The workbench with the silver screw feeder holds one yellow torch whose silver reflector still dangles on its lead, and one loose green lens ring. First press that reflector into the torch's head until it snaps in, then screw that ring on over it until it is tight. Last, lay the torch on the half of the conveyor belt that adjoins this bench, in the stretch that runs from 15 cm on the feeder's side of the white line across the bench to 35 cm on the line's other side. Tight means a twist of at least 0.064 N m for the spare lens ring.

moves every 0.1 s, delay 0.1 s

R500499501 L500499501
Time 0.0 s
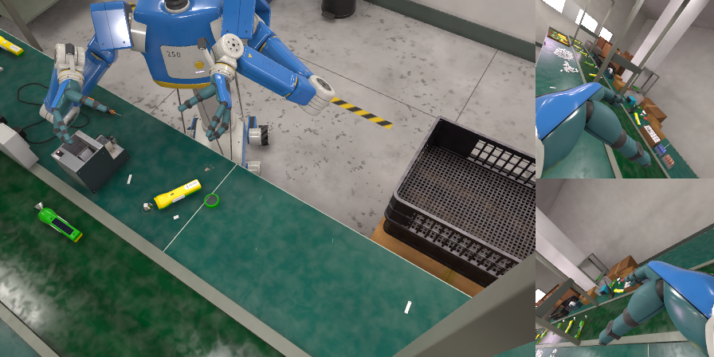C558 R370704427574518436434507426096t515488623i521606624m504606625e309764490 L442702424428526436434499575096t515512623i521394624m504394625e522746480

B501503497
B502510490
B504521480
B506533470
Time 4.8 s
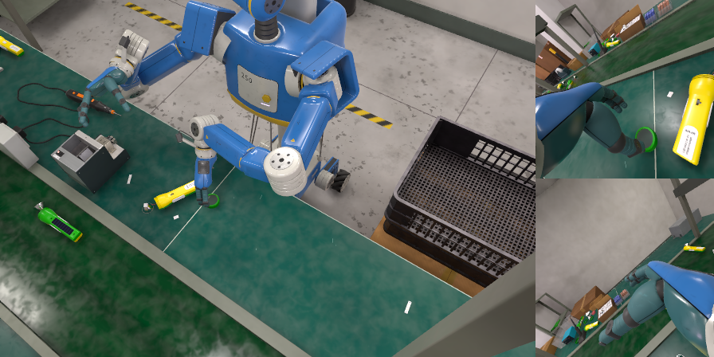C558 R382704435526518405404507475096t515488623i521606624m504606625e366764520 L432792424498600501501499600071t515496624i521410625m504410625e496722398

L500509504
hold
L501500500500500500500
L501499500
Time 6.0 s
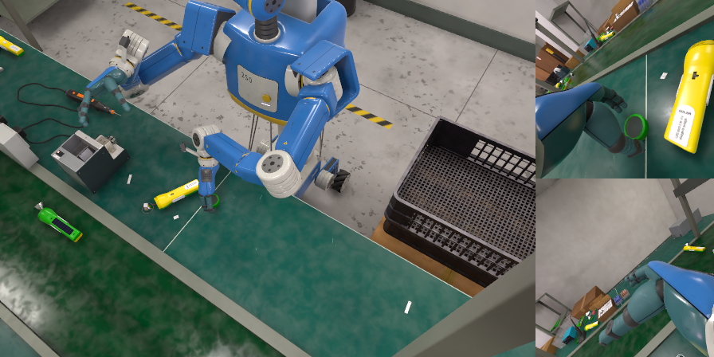C558 R382704435526518405404507475096t515488623i521606624m504606625e366764520 L434806424501600501502499600071t515496624i521410625m504410625e494729398

L501509501
L501505500
hold
hold
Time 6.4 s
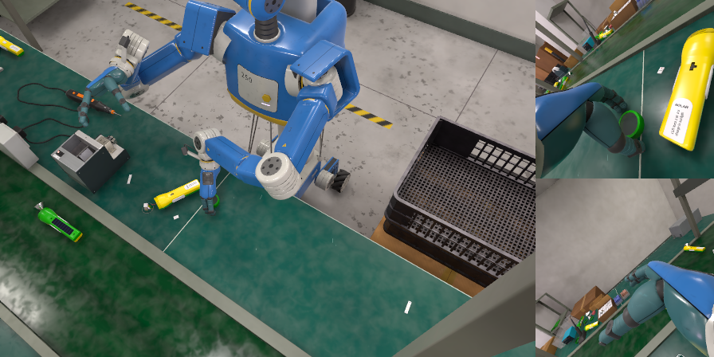C558 R382704435526518405404507475096t515488623i521606624m504606625e366764520 L434809424501600501502499600071t515496624i521410625m504411625e494731399

hold
hold
hold
L502498500
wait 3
Lt500493500i500506500m500505500
hold
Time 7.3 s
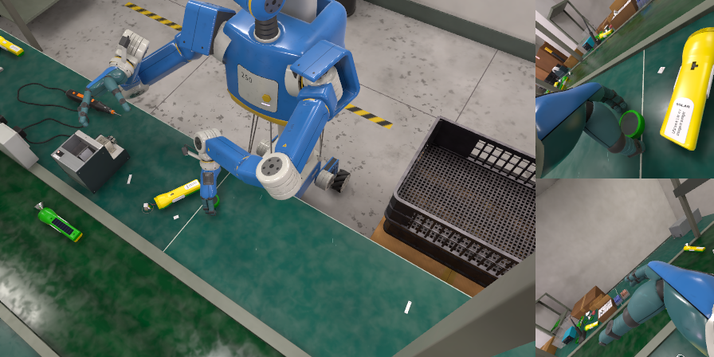C558 R382704435526518405404507475096t515488623i521606624m504606625e366764520 L434808424501600501502499600071t515496624i521410625m504410625e494731398

Lt500493500i500506500m500505500
Lt500494500i500506500m500505500
Li500505500m500505500
Lt500496500i500505500m500505500
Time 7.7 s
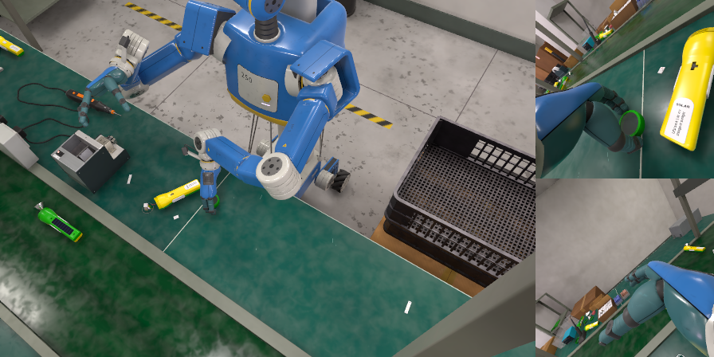C558 R382704435526518405404507475096t515488623i521606624m504606625e366764520 L434808424501600501502499600055t515488624i521418625m504417625e494731398

Lt500496500i500505500m500505500
Lt500496500i500505500m500505500
Lt500501500i500499500m500505500
Lm500505500
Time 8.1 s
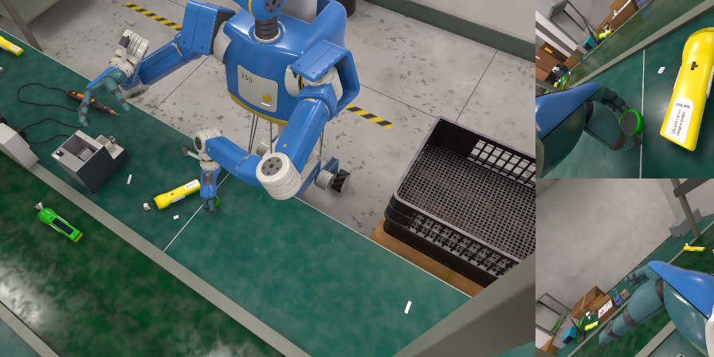C558 R382704435526518405404507475096t515488623i521606624m504606625e366764520 L434808424501600501502499600049t515486624i521422625m504423626e494731398

Lt500493500i500504500m500502500
Lt501484498i500510499m500503499
Lt501477496i500514498m500505498
hold
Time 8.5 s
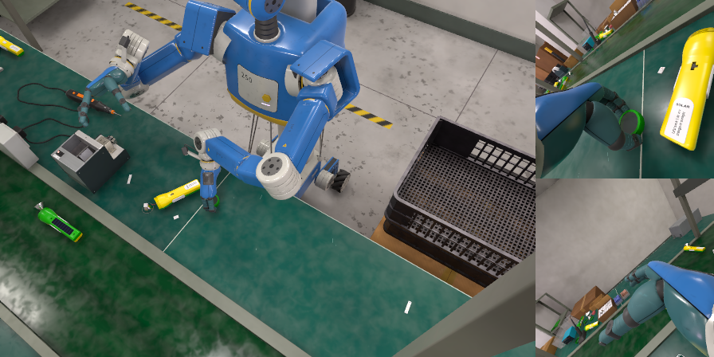C558 R382704435526518405404507475096t515488623i521606624m504606625e366764520 L434808424501600501502499600046t516484624i522423625m504424626e494731398

R503503500501498504500t500511501i500489501m500488500 L502497500i499514498m500508498
R505510500503494510500 L502494500e501494499
R508520500506488518500t500513501i500487501m500488500 L501485500e501487499
R511528500508484524500t500509500i500493500m500494500 L501474501
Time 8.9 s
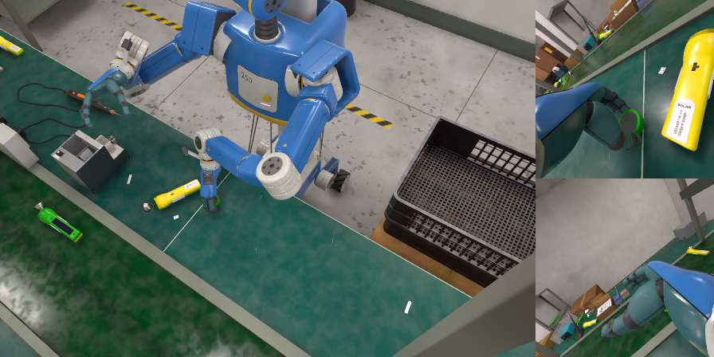C558 R383708434531525408405498468080t515499624i521594626m504595625e366766525 L435807424501600501502499600046t515484624i521423625m504424625e494729398

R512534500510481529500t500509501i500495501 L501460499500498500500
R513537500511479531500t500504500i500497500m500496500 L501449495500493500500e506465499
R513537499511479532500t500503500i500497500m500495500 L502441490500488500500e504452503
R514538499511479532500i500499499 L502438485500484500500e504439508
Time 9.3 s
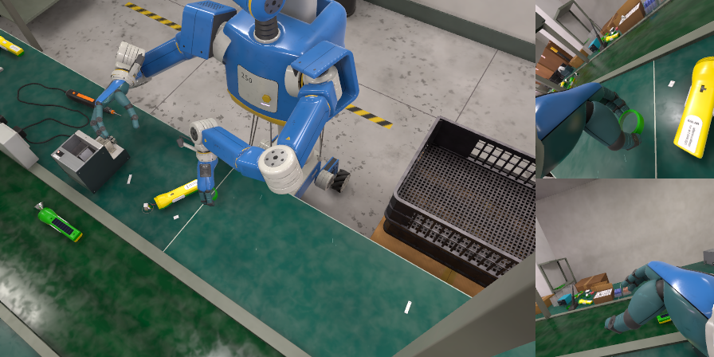C558 R388723434538552423423471443067t515506625i521588626m504589625e366767538 L435789422501600501494499600046t515484624i521423625m504424625e496716398

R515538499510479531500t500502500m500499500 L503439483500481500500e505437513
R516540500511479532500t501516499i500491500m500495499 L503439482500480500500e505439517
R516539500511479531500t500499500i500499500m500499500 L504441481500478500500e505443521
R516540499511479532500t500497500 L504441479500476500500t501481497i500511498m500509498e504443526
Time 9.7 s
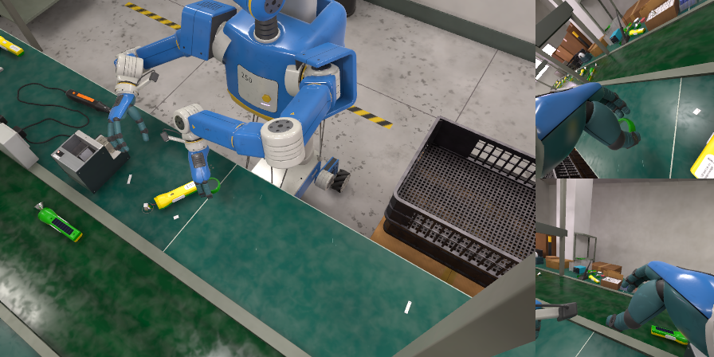C558 R393740434529577443457457420053t516515625i521583626m504585625e364762545 L435767415500600501469499595022t516469621i521435624m504430624e498693404

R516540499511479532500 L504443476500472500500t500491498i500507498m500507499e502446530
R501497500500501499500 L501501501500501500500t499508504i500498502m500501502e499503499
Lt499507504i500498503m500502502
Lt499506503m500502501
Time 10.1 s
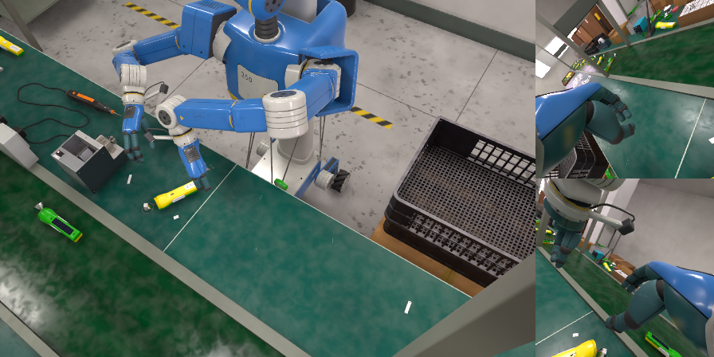C558 R394743435525582448467457416064t515508625i521587625m504586625e363760545 L435762414501600502461499592019t516469623i521436625m504433625e499688406

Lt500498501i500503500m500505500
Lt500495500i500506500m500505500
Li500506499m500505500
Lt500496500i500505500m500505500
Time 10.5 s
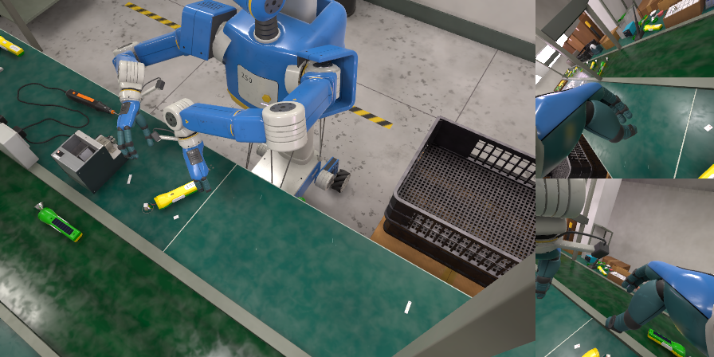C558 R394743434526581448466457416064t515508625i521587625m504586625e363760545 L435762413500600501462499593011t516466624i521441626m504439625e499688406

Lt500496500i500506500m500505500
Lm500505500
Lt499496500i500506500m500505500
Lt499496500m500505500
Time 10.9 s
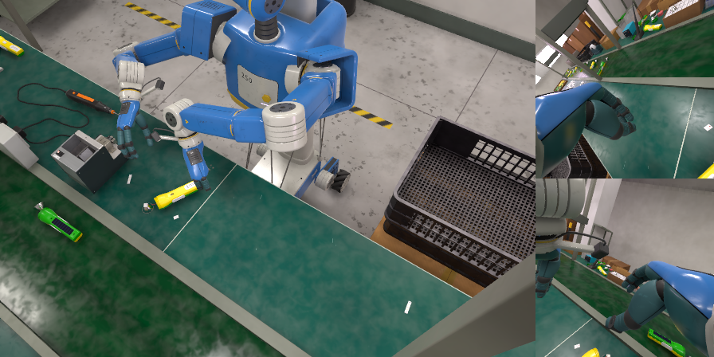C558 R394743434526581448466457416064t515508625i521587625m504586625e363760545 L435762413500600501462499593001t516462624i521446626m504445625e499688406

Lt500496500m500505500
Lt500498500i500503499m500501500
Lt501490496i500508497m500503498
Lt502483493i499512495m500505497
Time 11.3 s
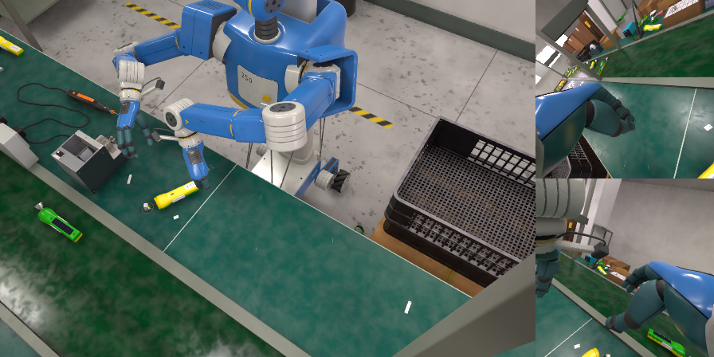C558 R394743434526581448466457416064t515508625i521587625m504586625e363760545 L435762413500600501462499593000t515459624i521449626m504449625e499688406

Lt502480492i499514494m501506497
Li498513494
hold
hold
